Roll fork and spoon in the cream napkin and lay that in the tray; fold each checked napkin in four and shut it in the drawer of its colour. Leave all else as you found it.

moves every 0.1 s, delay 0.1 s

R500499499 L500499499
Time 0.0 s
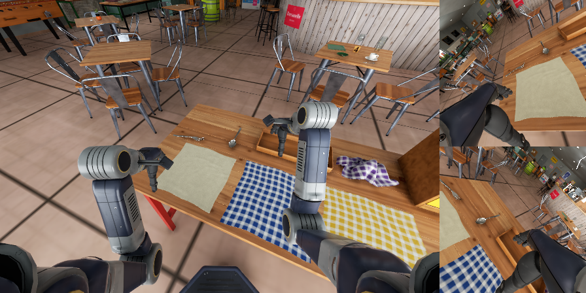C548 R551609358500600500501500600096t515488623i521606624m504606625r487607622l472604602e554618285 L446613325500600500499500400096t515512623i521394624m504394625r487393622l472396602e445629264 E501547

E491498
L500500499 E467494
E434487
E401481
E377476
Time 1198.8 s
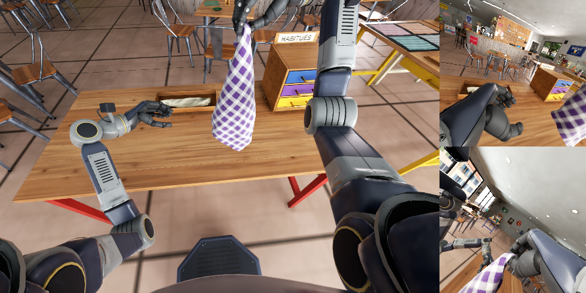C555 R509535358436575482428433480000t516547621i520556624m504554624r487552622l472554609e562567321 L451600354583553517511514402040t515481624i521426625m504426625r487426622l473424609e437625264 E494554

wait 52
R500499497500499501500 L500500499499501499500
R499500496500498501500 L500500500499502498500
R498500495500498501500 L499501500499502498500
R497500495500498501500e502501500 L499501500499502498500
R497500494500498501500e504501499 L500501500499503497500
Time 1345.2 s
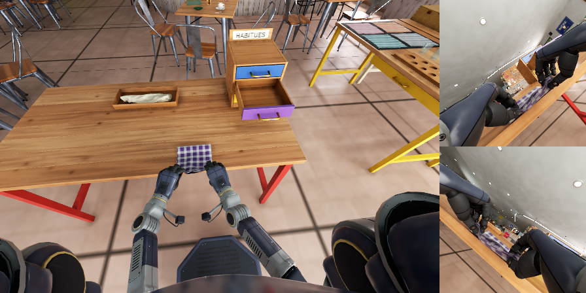C555 R483657333465564568471423557000t516543622i521557626m504557625r488552622l473554610e553625223 L455656329520564574483577438000t514454624i521443627m504444626r488455620l473451609e462621207 E494554

L500499499
R500499499
Rr500499500
hold
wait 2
Re496499498
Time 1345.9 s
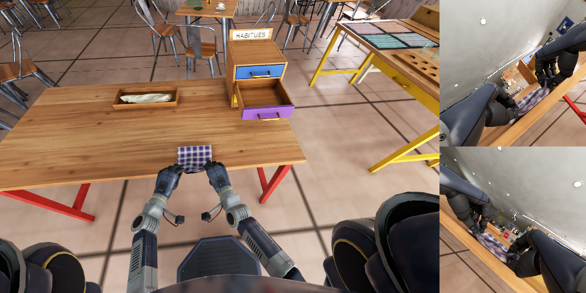C555 R483656333465564568471423557000t516544622i523557626m504555624r488550622l473553610e553625222 L455656329520564574483577438000t514454624i521443627m504444626r488455620l473451609e462621207 E494554

Re491498495
Re488498493
Re487498493
Re487497494
Re487497494
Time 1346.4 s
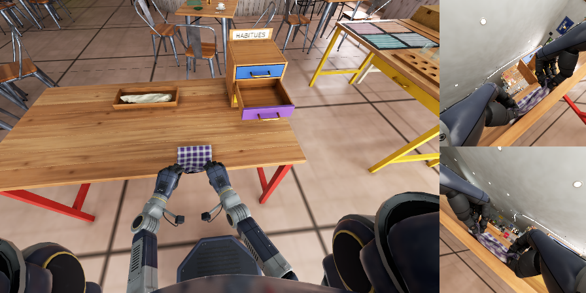C555 R483656333466564568471423557000t516544622i523557626m504555624r488550622l473553610e547624219 L455656329520564574483577438000t514454624i521443627m504444626r488455620l473451609e462621207 E494554

Re487497495
Re486497495
R500496498e490496494 L500496498
R501492496e496497494 L500492496
R501487495e501497493 L500488495
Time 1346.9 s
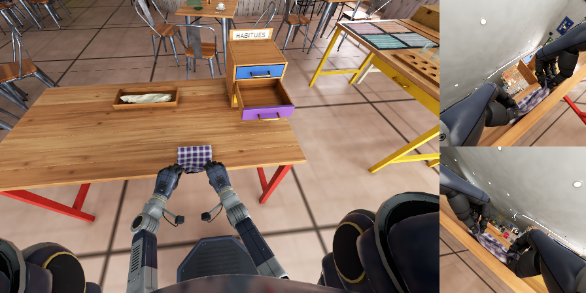C555 R483655332466564568471423557000t516544622i523557626m504555624r488550622l473553610e542622216 L455655328520564574483577438000t514454624i521443627m504444626r488455620l473451609e462621206 E494554

R501485493e503496492 L501485494499500500500
R501483493499500500500e504495491 L501482493
R501482493e504496491 L501481493
R501481494e504497493 L501481494
R501480496e505497495 L500480496499500500500
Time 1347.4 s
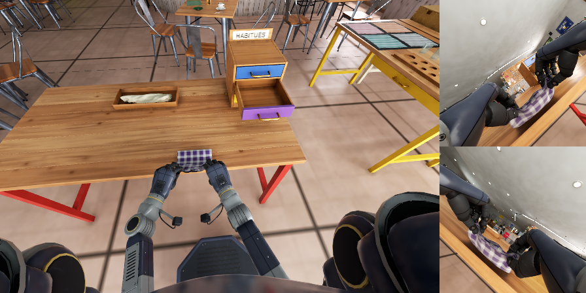C555 R484646329465565568471424558000t516544622i523557626m504555624r488550622l473553610e544620212 L455645325520565573483576437000t514454624i521443627m504444626r488456620l473451609e462618202 E494554

R501480497499500499500e505498497 L500479497
R500480499e504499499 L500479499
R500479500e504501501 L500480500
R500478501 L500479500
R500478501 L500478501499500500500
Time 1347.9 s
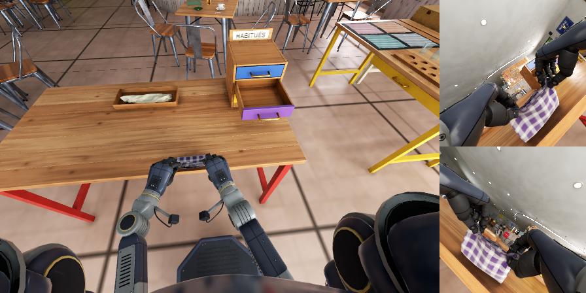C555 R484635328466566567470425559000t516544622i523557626m504555624r488550622l473553610e546620211 L455634325520566573483575436000t514454624i521443627m504444626r488456620l473451609e461617199 E494554

R500476501500500500500 L500477501
R500476501e507504508 L500476501
R500475502499500500500e509506511 L500475501500500501500
R501474503e506506512 L500475502
R500475502e503506511 L500474503
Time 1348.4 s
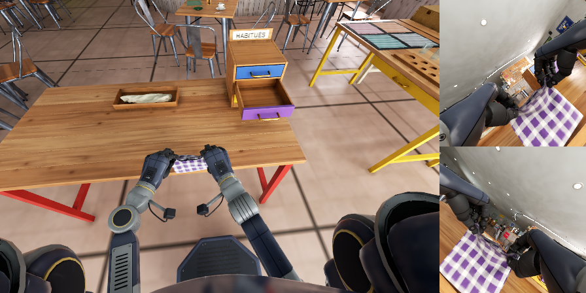C555 R484622330466567566470426560000t516544622i523557626m504555624r488550622l473553610e549622215 L455622326519567572482574436000t514454624i521443627m504444626r488456620l473451609e459618200 E494554

R500473503e502507514 L500472503
R499470505 L499469504
R499468507 L500467507
R500465510 L500464511
R500463512 L499462512
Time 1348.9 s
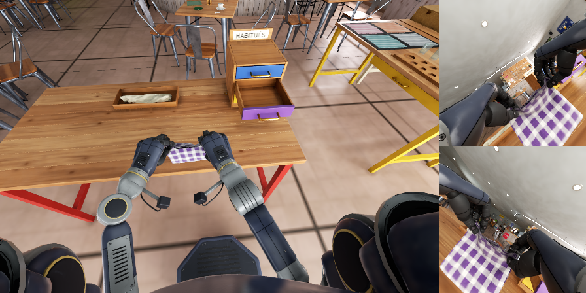C555 R483605333466567566470426560000t516544622i523557626m504555624r488550622l473553610e550627229 L455605330519567572482574436000t514454624i521443627m504444626r488456620l473451609e456624211 E494554

R499462513 L499462513
R499462513 L499462513
R500463513 L499462513
R499465511 L499465513
R499468510 L499468512
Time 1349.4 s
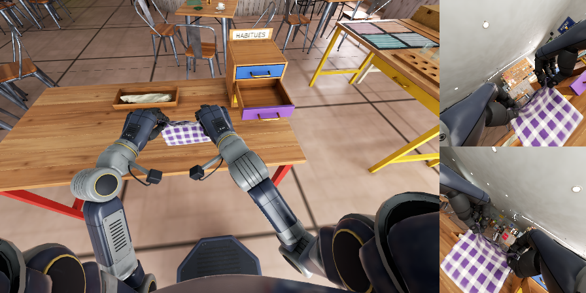C555 R483585340466567566470426560000t516544622i523557626m504555624r488550622l473553610e554628263 L454585337519567572482574435000t515454624i521442627m504444626r488456620l473451609e443630236 E494554

R499473509 L499473509
R499478507 L500479506
R500485504 L500486503
hold
hold
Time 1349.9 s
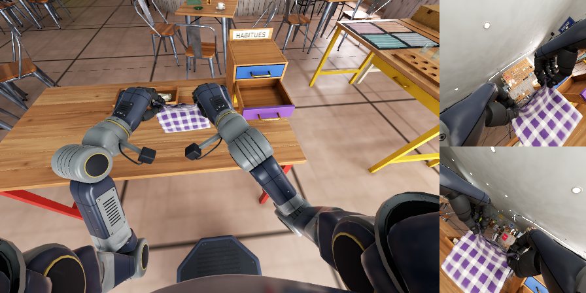C555 R482576344466567566470426560000t516544622i523557626m504555624r488550622l473553610e553623279 L453575341519567572482574435000t515455624i521442627m504444626r488456620l473451609e436628251 E494554

hold
hold
hold
hold
hold
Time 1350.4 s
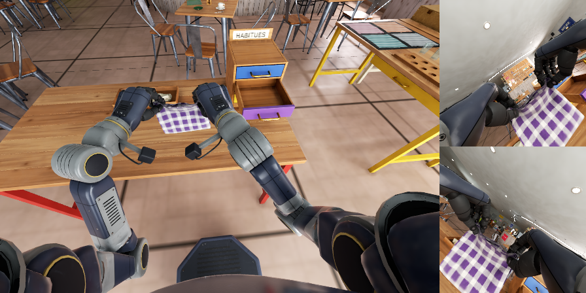C555 R482576344466567566470426560000t516544622i523557626m504555624r488550622l473553610e553623279 L453576341519567572482574436000t515454624i521442627m504444626r488456620l473451609e436628250 E494554

hold
hold
hold
hold
hold
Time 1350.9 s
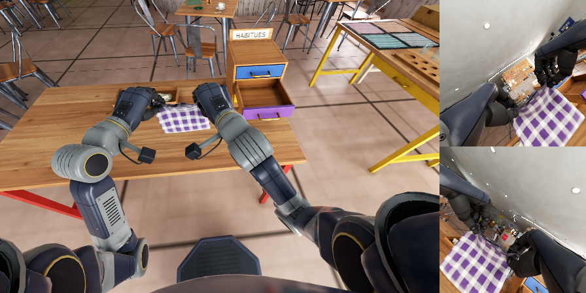C555 R482576344466567566470426560000t516544622i523557626m504555624r488550622l473553610e553623279 L453576341519567572482574436000t515454624i521442627m504444626r488456620l473451609e436628251 E494554

hold
hold
hold
L500499499
hold
hold
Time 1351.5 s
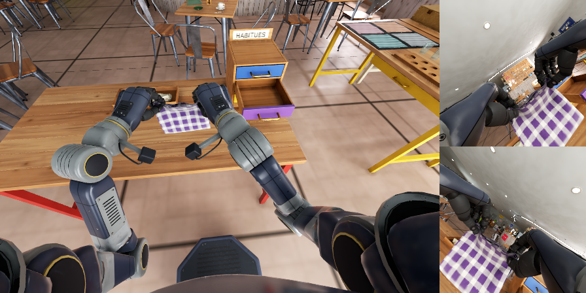C555 R482576344466567566470426560000t516544622i523557626m504555624r488550622l473553610e553623279 L453575341519567572482574436000t515454624i521442627m504444626r488456620l473451609e436628251 E494554

hold
hold
hold
hold
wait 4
B501497500
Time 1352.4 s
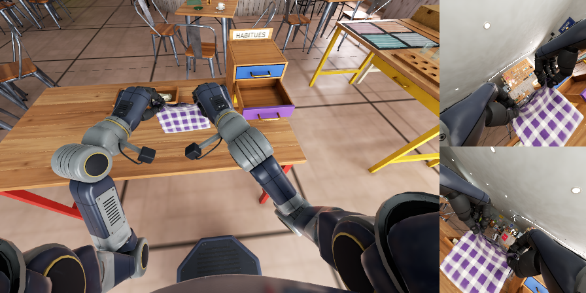C555 R482576344466567566470426560000t516544622i523557626m504555624r488550622l473553610e553623279 L453575341519567572482574436000t515454624i521442627m504444626r488456620l473451609e436628251 E494554

B505489500
B510478500
B514467500
B518458500
B521450500
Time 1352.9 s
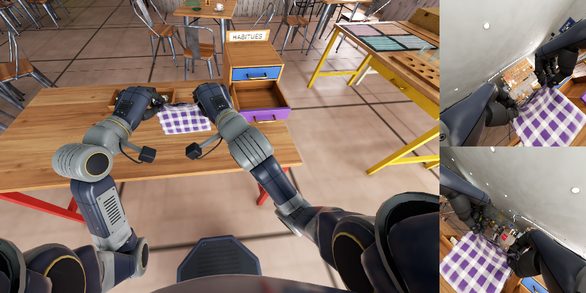C555 R483576344466567566470426560000t516544622i523557626m504555624r488550622l473553610e557623281 L454576341519567572483574436000t515454624i521442627m504444626r488456620l473451609e440628253 E494554

B523445500
B525442500
B526441500
B525441500
B524444500
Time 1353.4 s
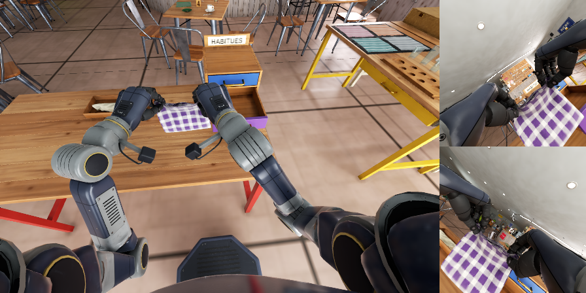C555 R482576344466567566470426560000t516544622i523557626m504555624r488550622l473553610e556623281 L453575341519567572482574436000t515454624i521442627m504444626r488456620l473451609e439628252 E494554

B522449500
B519456500
B515465501
B511475501
B506485500
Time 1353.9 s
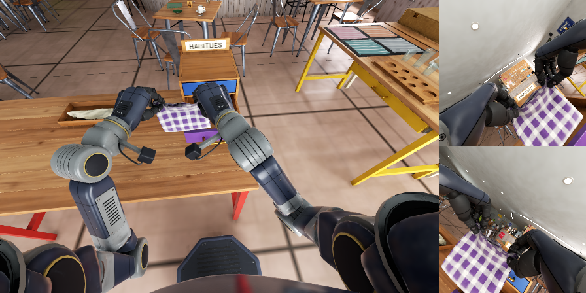C555 R482576344466567566470426560000t516544622i523557626m504555624r488550622l473553610e552623279 L453575340519567572482574435000t515454624i521442627m504444626r488456620l473451609e436628250 E494554

hold
hold
hold
hold
hold
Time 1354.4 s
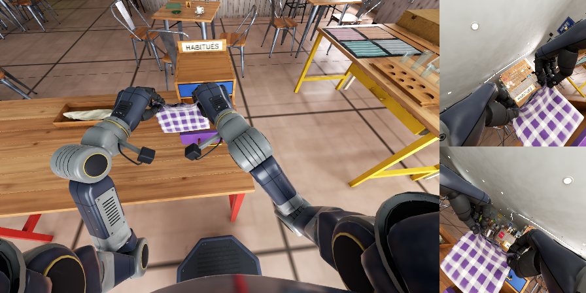C555 R482576344466567566470425559000t516544622i523557626m504555624r488550622l473553610e553623279 L453575341519567572483575436000t515454624i521442627m504444626r488456620l473451609e437628251 E494554

hold
hold
hold
hold
hold
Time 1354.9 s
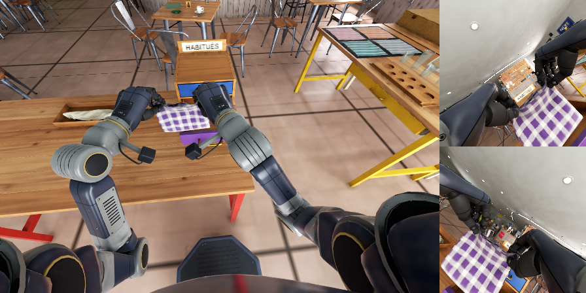C555 R482576344466567566470426560000t516544622i523557626m504555624r488550622l473553610e553623279 L453575341519567572482574436000t515454624i521442627m504444626r488456620l473451609e436628251 E494554

hold
hold
hold
hold
hold
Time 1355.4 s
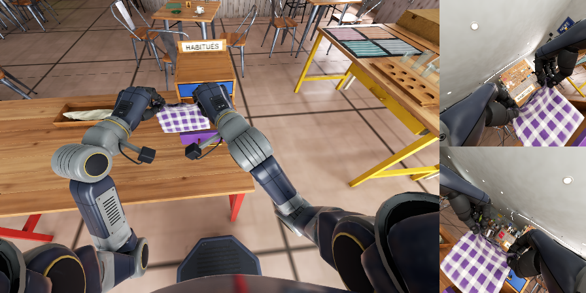C555 R482576344466567566470426560000t516544622i523557626m504555624r488550622l473553610e553623279 L453575341519567572482574436000t515454624i521442627m504444626r488456620l473451609e436628251 E494554

hold
hold
hold
hold
hold
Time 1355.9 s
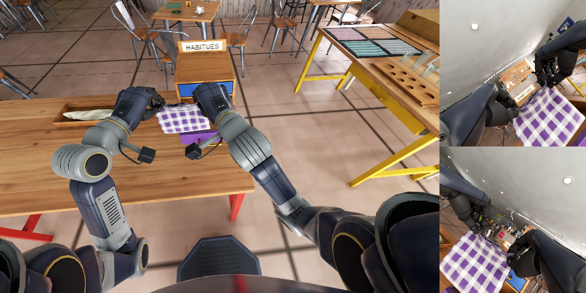C555 R482576344466567566470426560000t516544622i523557626m504555624r488550622l473553610e553623279 L453575341519567572482574436000t515454624i521442627m504444626r488456620l473451609e436628251 E494554

hold
hold
hold
hold
R506500508 L506500508
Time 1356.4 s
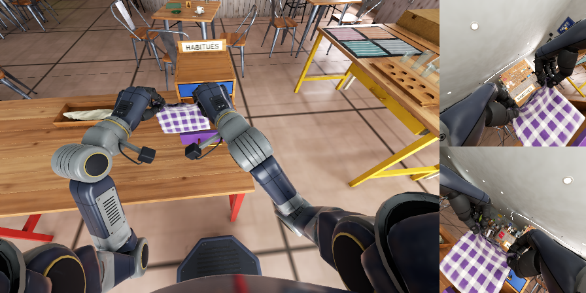C555 R482576344466567566470426560000t516544622i523557626m504555624r488550622l473553610e553623279 L453575341519567572482574436000t515454624i521442627m504444626r488456620l473451609e436628251 E494554

R512501518 L512501518
R517503525 L518503526
R520504529 L520503529
R522503531 L521503531
R521503532 L521503532
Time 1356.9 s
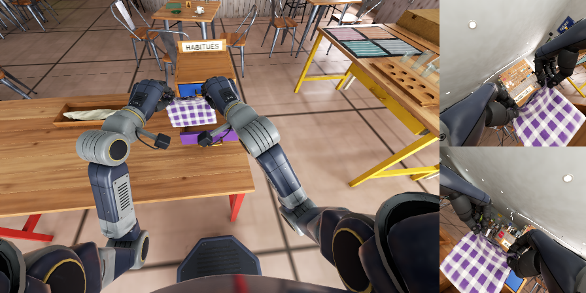C555 R489577356466567566470426560000t516544622i523557626m504555624r488550622l473553610e558623280 L461577353519567572482574435000t515454624i521442627m504444626r488456620l473451609e435626260 E494554

R520504532 L520504532
R517505531 L517505531
R512504527 L512506527
R507505523 L507506523
R503507518 L502507518
